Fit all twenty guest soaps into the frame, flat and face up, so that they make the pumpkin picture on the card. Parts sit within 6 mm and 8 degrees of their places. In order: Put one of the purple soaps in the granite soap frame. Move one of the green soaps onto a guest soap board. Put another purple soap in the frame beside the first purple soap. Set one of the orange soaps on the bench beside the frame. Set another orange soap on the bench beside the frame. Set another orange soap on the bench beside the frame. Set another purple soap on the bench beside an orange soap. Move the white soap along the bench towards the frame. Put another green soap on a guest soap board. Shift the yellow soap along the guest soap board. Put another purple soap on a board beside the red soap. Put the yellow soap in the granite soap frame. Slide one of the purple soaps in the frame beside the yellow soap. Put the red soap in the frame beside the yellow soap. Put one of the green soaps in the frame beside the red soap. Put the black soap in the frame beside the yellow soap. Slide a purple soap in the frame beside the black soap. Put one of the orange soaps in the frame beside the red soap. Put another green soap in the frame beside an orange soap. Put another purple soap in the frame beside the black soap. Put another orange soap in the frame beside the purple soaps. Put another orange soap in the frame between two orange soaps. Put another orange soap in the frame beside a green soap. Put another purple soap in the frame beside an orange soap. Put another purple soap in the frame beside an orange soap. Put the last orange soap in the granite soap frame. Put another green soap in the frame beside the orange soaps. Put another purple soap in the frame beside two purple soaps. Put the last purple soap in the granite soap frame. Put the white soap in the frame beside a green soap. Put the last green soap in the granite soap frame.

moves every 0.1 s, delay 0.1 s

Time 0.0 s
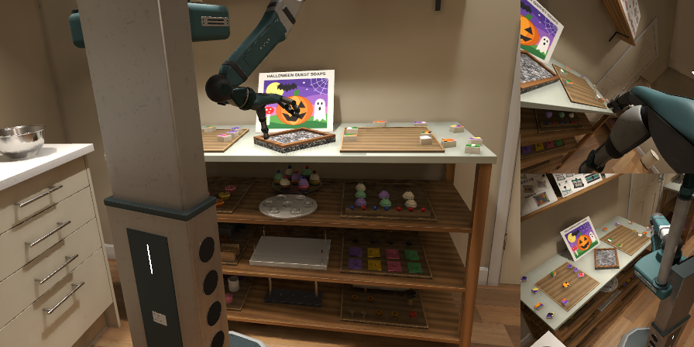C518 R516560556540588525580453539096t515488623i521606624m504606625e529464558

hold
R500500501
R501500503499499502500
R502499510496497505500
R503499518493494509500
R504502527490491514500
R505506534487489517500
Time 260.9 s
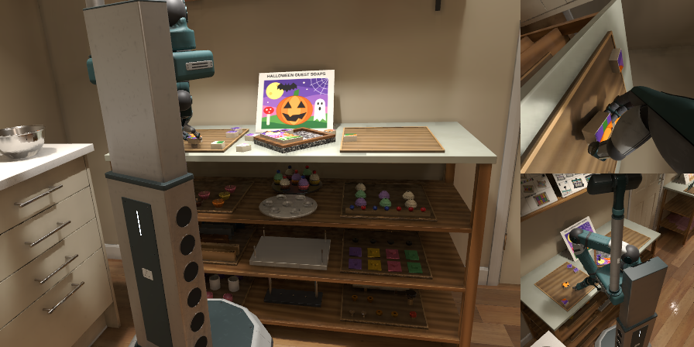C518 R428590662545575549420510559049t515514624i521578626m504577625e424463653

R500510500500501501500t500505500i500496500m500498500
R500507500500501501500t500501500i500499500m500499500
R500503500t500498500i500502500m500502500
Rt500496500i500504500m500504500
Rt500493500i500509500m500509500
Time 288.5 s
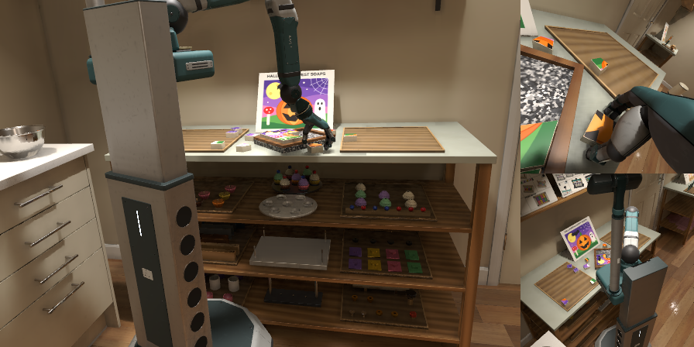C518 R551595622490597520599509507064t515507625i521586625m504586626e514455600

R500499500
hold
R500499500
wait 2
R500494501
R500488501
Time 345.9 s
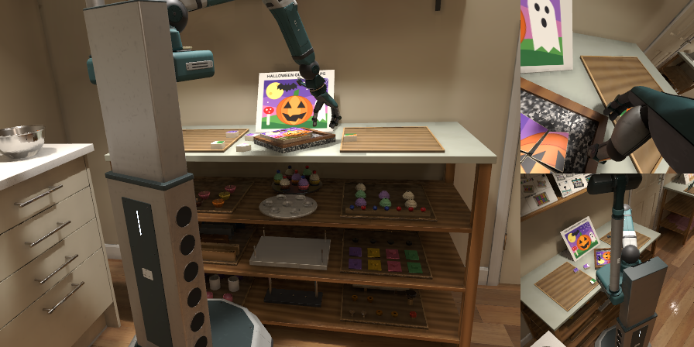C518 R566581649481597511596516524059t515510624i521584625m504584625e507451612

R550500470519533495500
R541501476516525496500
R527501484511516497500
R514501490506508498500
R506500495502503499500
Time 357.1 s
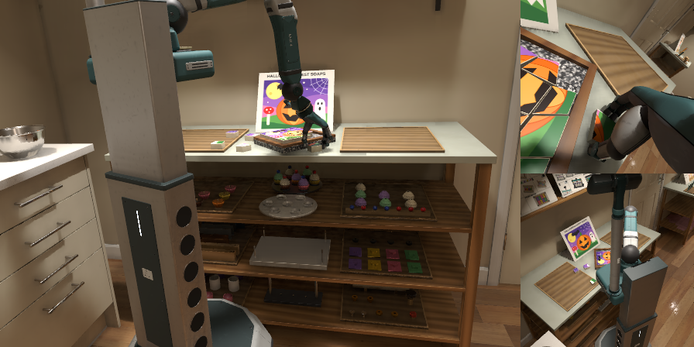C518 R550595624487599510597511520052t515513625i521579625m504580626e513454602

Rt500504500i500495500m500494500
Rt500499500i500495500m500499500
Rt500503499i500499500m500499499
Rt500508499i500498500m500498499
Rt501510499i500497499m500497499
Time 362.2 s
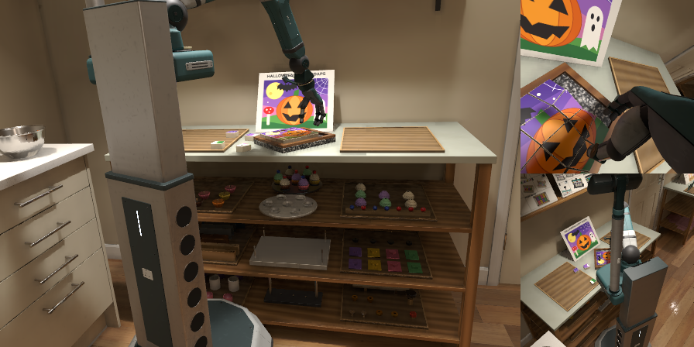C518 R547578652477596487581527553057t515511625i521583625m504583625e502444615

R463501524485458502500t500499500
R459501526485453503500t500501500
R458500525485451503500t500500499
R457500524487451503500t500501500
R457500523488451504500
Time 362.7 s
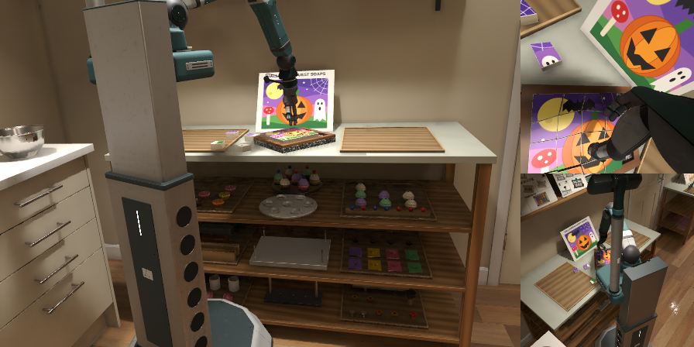C518 R530577663497588453525546585054t515513624i521581625m504582625e493445626

R456501523488450505500
R456501522489449506500
R458501520490450507500
R459501518490451508500t500499500
R459501518491451509500
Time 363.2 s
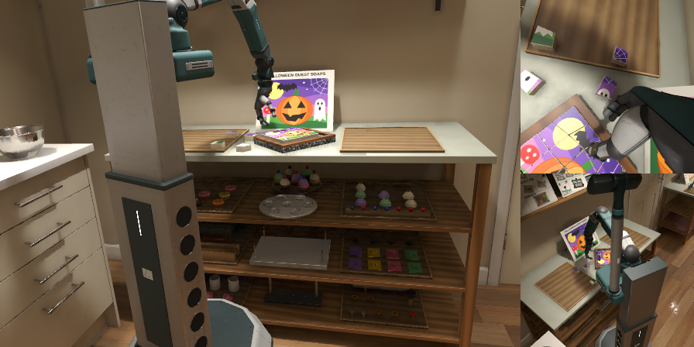C518 R507578676541579454440561551053t515513625i521581625m504582625e479449639

R460500518492451510500
R462500517492452511500
R463501518492454512500
R463504518491454514500
R463505519491455515500
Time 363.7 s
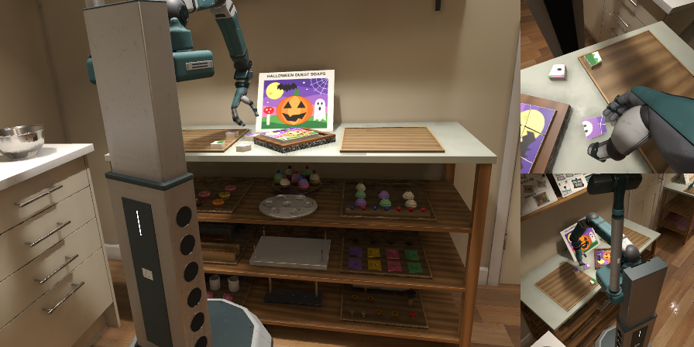C518 R485578688552585488416547471054t515512625i521581625m504582625e464455648

R465507520492456516500
R466509520492458517500
R469509518493463516500
R474508515494470514500
R483505510496481510500
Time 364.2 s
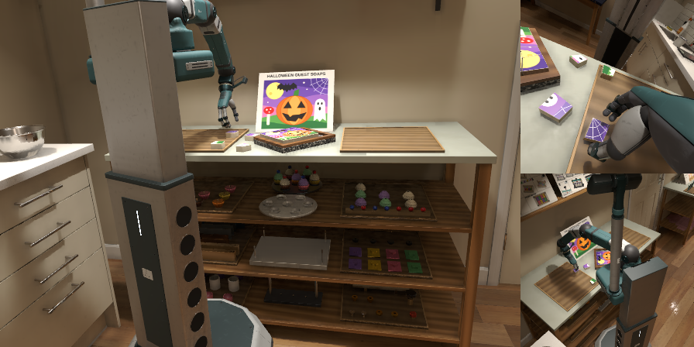C518 R466582699525597506453517413054t515512625i521581625m504582625e452471654

R492503505498490505500
hold
hold
R500500500500500500500
hold
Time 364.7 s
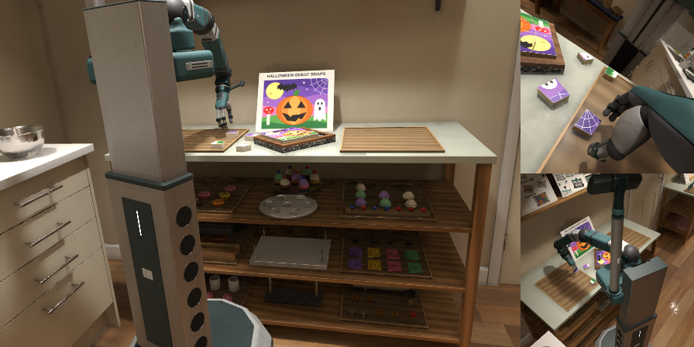C518 R462584701517598506465511407054t515512625i521581625m504582625e449478655

hold
R504500497
R507502493500501500500
R511507489501501501500
R512513487501501501500
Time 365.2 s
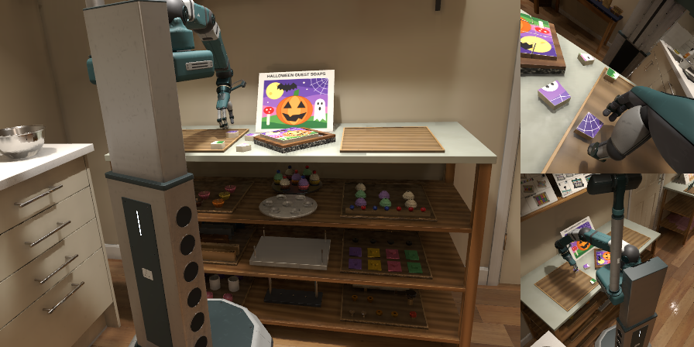C518 R463584700517598505464511407054t515512625i521581625m504582625e450477655

R508518491
R503519497
R500514500
R499506500t500505500i500495500m500495500
R499503500
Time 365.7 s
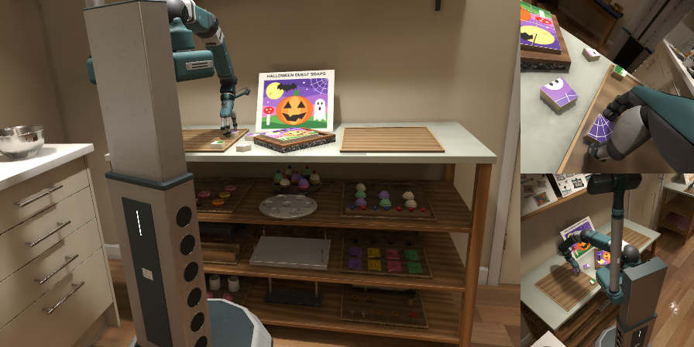C518 R467593696516599506463511408054t515512625i521581626m504582625e453481654

R500502500i500495500m500495500
R500502500t500504500i500495500m500495500
Rt500504500i500495500m500495500
Rt500504500i500495500m500495500
Rt500499500i500497500m500495500
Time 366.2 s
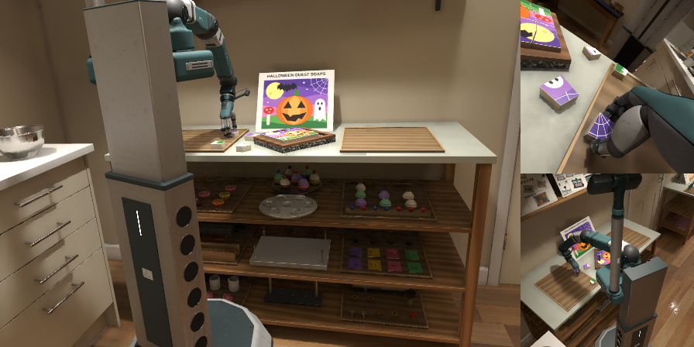C518 R466594696516599506463512408040t515518625i521573626m504574626e453482654

Rt500504499m500499499
Rt500509499i500496499m500499499
Rt500510498
Rt500510499i500495499m500497500
R500499500i500494499m500496499
R500494500t501508499
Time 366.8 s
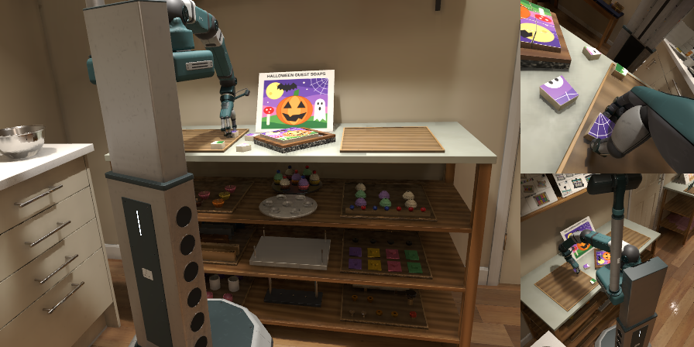C518 R466594696516599506463512408038t515520624i521572626m504573625e453482654

R500487499
R501476500500501499500
R503469500501503498500
R509475499502510494500
R515487497504519490500
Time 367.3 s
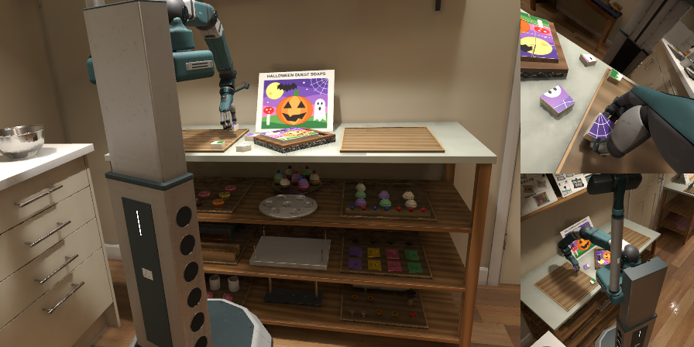C518 R467586697517598506462512408037t516520625i522572626m504572625e453472654

R523497497507529486500
R528501497509538483500
R531501496509543483500
R531499496510544484500
R532499496510545485500
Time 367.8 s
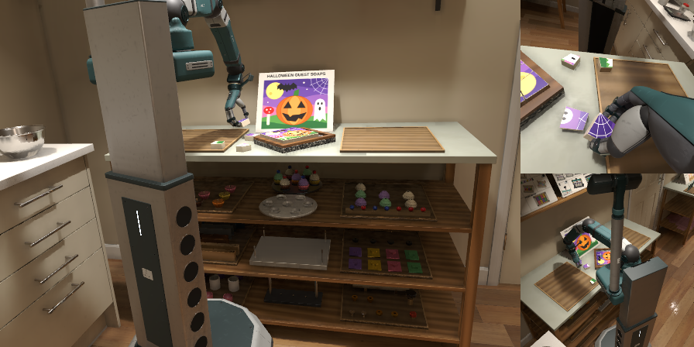C518 R480581694545589499425538446037t516520625i522572626m504572625e460463651

R533499497510546487500
R533501497511547489500
R534501498512547490500
R535500498512547492500
R536499498512548494500
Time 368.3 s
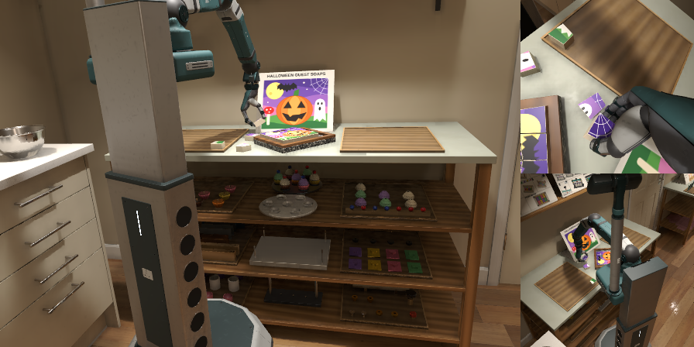C518 R499581691552580470425560528037t516520625i522572626m504572625e470458647

R537498498513549495500
R537497497514549496500
R537497496515548498500
R537498495516547499500
R537499494517547500500
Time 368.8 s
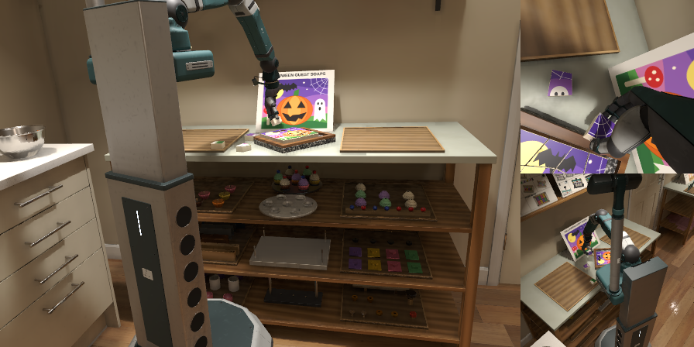C518 R518580689521586454488549586037t516520625i522572626m504572625e482455640

R538499492519547501500
R538499491520546502500
R537499491520544503500
R533500491519538503500
R526501491517531503500
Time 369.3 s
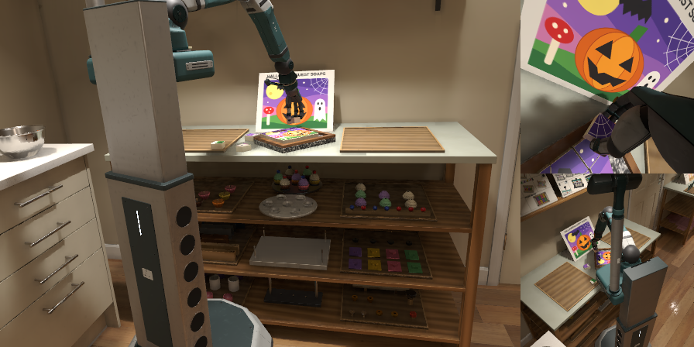C518 R537580686488598484563520575037t516520625i522572626m504572625e492452631

R516501493511520502500
R508501496506510501500
R504501498
hold
hold
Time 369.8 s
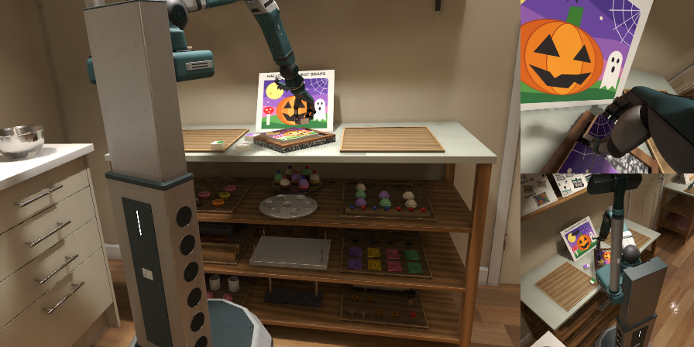C518 R545581684484598507585510552037t516520625i522572626m504572625e496453628

hold
R499501500
R499503499500499499500
R500507499
R500511499
R500511500
